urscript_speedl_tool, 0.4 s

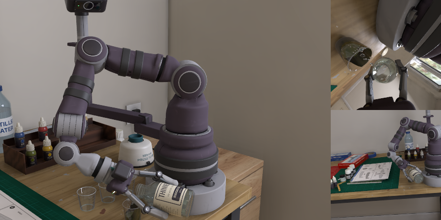R 1 320 581, 88 47 5, 30 -64 71, 48. Camera 379, 0 26 97, 100 -1 0

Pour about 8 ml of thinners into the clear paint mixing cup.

speedl(in_tool([0.000, 0.000, 0.000, 0.00, 0.00, 0.00]), a=5)
rq_move(156)
